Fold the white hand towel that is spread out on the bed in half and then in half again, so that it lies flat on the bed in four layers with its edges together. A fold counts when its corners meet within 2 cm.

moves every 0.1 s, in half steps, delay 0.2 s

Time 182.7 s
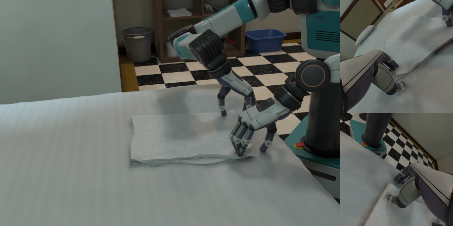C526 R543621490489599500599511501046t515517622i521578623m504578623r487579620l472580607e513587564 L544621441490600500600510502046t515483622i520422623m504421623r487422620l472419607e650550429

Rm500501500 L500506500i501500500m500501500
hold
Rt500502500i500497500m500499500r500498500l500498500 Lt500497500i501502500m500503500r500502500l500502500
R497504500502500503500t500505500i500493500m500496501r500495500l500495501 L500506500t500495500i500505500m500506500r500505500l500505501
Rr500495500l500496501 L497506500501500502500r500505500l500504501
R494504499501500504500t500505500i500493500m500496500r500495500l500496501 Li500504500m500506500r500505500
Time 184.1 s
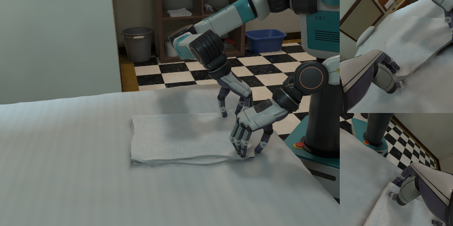C526 R542622490486599500599514501023t515526622i521560622m504568622r487566620l472567608e513586563 L542621441489599500599511502029t515477622i521432623m504433623r487436620l472432608e649551429

R496504501501500504500t500505500m500497501r500494500l501496500 L497506500501500504500t500494500i500506500m500506500r500506500l500504500
R496502501t500505500i500501501m500497501r500494500l501496500 L497506500t500494500i500506499m500507499r500506500
R494504499t500506500i500499500m500496501r500494500l500495500 L497506500500500503500t500494500i500505499m500507499r500506500l500503500
R493504501t500507500i500496499m500496500r500494500l500495499 L497506500500500503500t500494500i500505499m500507499r500506500l500503500
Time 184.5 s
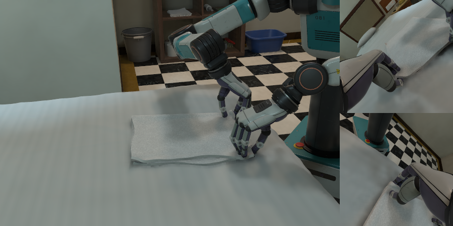C526 R541622490482598500598518501015t515531622i521559622m504563623r487558620l472560608e513586563 L541621441486599500599514502017t515471622i521438623m504439624r487444620l472439608e649552429

Rt500506499i500495499m500496500r500494500l500495499 L499506498501500504500t500494500i500505499m500507499r500505500l500503500
R494504499t500507499m500495500r500494500l500496499 L497506500501500504500t500494500m500507499l501503500
R494502499t500503499i500496499m500495500l500499500 L498506501500500503500t500493499i500505499m500507499l501504499
R493502501i500495499m500495500l500501500 L497508500t500493499i500505499m501507499l500504499
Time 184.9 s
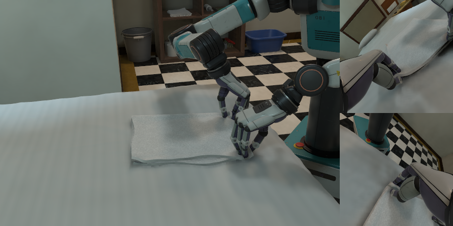C526 R540622490482598500598518501008t515535623i521557622m504558623r487551620l472554607e513586563 L540621441483598500598517501006t515465623i521444621m504444624r487451620l472442608e650553429

R493504501m500494499l500501500 L497508500t500492499i500505499m501503499
R493504501i500495498m500493499l500497499 L497508500t500497499i500505499l500500501
R493502501i500495498m500493499l500501500 L497508500t500494498i500501499m500504498
R493498501i500496499m500493499 L494504499500500497500t501483493i499507497m500508497l500503500
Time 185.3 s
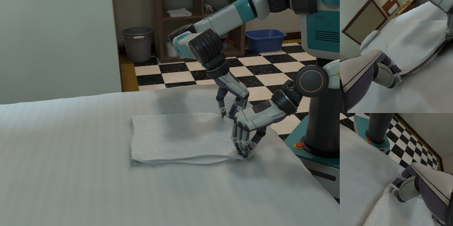C526 R539622490482598500598518501004t515535622i521554621m504554624r487548620l472554607e512586563 L540621441481598500598519501002t516464624i522447621m504447624r487452620l472446607e649554429

R493492501500500497500i500503501 L494496499t503472487i498512495m501510496l500505499
R491482502501500494500i499506502l500502501 L494486499501500494500t504465482i498516493m501512495
R491472502499500493500i499503501 L492474499501500492500
R490464500500500490500i500497499 L489464499500500490500
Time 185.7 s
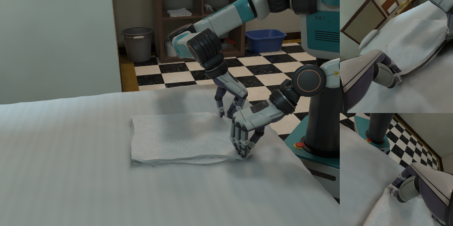C526 R538620490483599500599517502003t515534623i522554621m504550624r487548620l472555607e512585563 L539620441483599500599517501000t515463623i520447620m504449624r487452620l472449606e647552430

R489464499501500489500m500498499l500497499 L487462500500500490500
R493476501l500495499 L493474501499500493500t504467482i498517492m503510495
hold
R500498500i500499500l501500500
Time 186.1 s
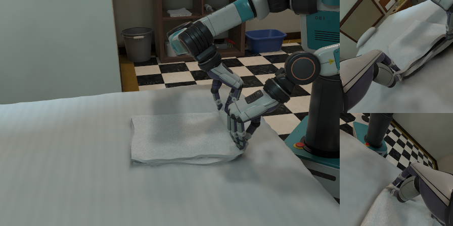C526 R536613490490599500599510502001t515535623i521553620m504549624r487548620l472554607e511583563 L536613441490600501600510501000t516462623i522447621m502451623r487452620l472450606e644547431

Rl500498500 Li499518492
Ri500498499
R501500502t500504499i499500500 L499500498
Rt502516494i499495498m501495497 L497500500
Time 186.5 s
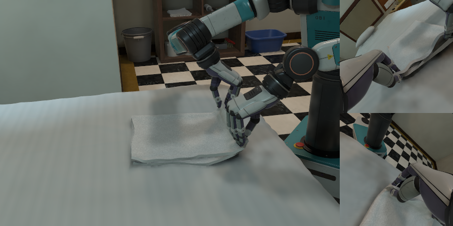C526 R536613490490599500599510502001t515535623i521552620m504549624r487548620l472551606e511583562 L537613441491600500600509501000t516461623i521447621m502451623r487452620l472450606e644547431

R498500501t503526489i499489496m501491496 Lt503467482
Rt504531484i499485493m501489494
hold
R503498500t504530484i498485493 L503498500
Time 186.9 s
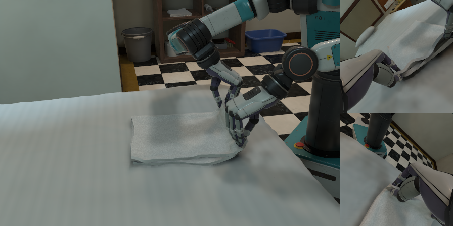C526 R535613490490599500599510502000t515537622i521551620m504549624r487548620l472550606e511583563 L536613441491600500600509501000t517461623i523447621m502452623r487452620l472450606e644547431

hold
hold
hold
R524486501499500498500t503530484 L524486501499500498500e519482495
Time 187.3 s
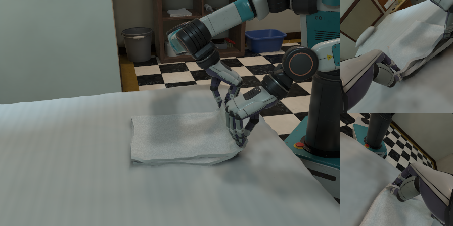C526 R536613490490599500599510502000t517538622i522551620m508550624r487548620l472550606e511583563 L537613441491600500600509501000t517461623i523447621m502452623r487452620l472450606e644547431

R550472501499500496500 L550472501499500496500e544468491
R564456503501500494500 L564454500499500496500
R567448500499500493500 L567448500499500493500t503466482
R565440502499502493500e498486478 L568440502501500492500
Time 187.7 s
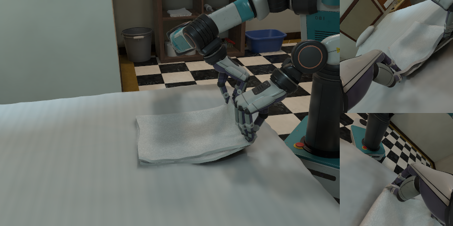C526 R543609490492600500600508502000t517538622i522551620m508550624r487548620l472550606e511583562 L544609441493600500600507501000t517461623i523447621m502452623r487452620l472450606e648543430

R561436503501502492500e497482474 L562436501501500492500
R551438503501500492500 L551438503499500493500
R538448500499500493500 L538448503501500494500
R521470501 L521466501502500496500
